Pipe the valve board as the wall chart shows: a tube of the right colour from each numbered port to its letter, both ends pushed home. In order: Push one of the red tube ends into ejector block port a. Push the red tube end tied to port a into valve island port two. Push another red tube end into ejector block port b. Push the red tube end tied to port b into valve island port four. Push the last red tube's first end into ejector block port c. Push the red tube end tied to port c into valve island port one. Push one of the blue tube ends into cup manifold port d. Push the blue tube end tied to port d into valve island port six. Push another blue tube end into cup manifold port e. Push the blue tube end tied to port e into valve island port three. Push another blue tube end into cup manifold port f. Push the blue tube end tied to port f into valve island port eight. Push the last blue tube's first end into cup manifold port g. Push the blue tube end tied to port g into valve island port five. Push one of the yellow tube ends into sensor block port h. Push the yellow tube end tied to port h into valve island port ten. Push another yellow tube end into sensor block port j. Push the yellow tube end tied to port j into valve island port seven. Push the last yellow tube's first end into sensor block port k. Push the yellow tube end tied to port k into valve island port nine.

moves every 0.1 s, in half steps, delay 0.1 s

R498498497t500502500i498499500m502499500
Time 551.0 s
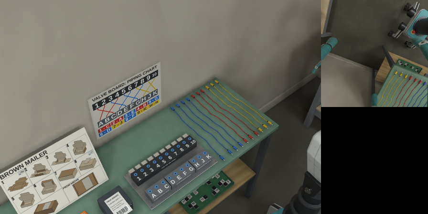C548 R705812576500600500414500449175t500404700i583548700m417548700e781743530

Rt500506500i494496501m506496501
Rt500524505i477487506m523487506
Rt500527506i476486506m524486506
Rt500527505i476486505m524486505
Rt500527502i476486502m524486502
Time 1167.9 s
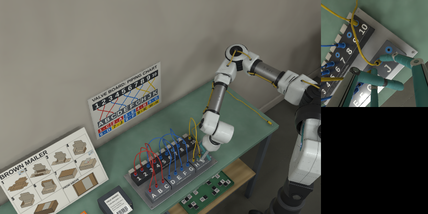C548 R539871508473592528564539433049t500554654i518509699m482510700e581770567

R512480485
R524460475
R538430463501498497500
R543408467500496493500
R541390504501482476500
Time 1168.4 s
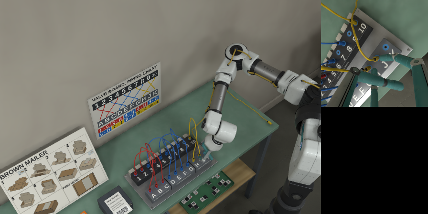C548 R542865505473592528564539434049t500554654i518509699m482510700e580768566

R533386550500470460500e574424557
R522404595498458443500
R512428619496452436500
R505458626496450433500
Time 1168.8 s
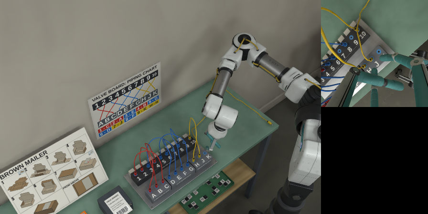C548 R549848511487596526579526444049t500554654i518509699m483510700e589756572

R499478625498448432500
R499494621498448432500
R498506616500446431500
R499516614498446432500e471502481
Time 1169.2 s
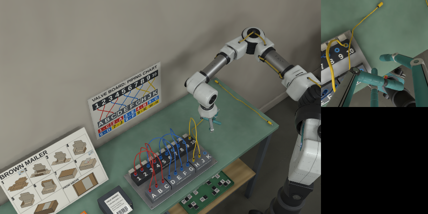C548 R551843535522594524595485474049t500554654i518509699m483510700e596757578

R499524611499446433500e455496468
R499532611499448433500e450504464
R502544609499448433500e441526458
R502560609499448433500
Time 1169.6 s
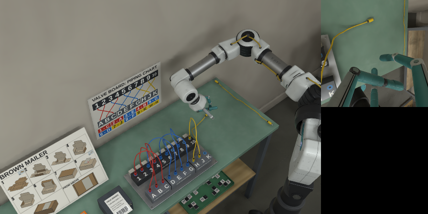C548 R553846553546583532588452499049t500554654i518509699m483510700e591757574

R504574608500446435500
R505588598500450438500
R507598587500454445500
R505604566500464457500
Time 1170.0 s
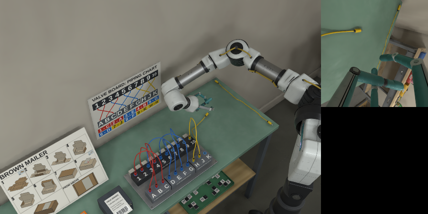C548 R554858574564559550555420524049t500554654i518509699m483510700e578769564

R506604549499472469500
R504594531501482483500
R505582518
R501564509
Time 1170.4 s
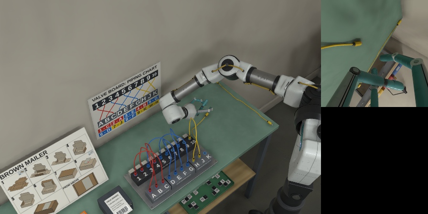C548 R555875584566547559535412531049t500554654i518509699m483510700e573783557

R502548503
R501528502
hold
hold
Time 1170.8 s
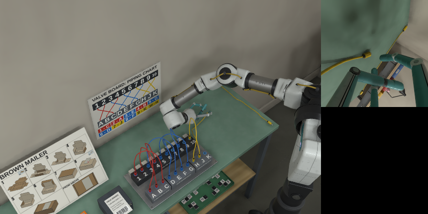C548 R555883585565547560535412531049t500554654i518509699m483510700e573788555

hold
hold
R499504496500498500500
R497512492
R496522491499496498500
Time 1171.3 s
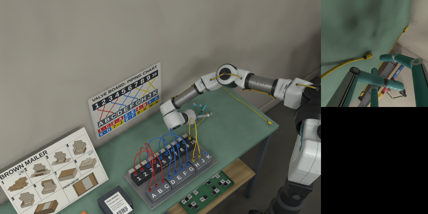C548 R555883585565547560535412532049t500554654i518509699m483510700e572788555

R496526491
R501524494
R504522499500498500500
R508516502
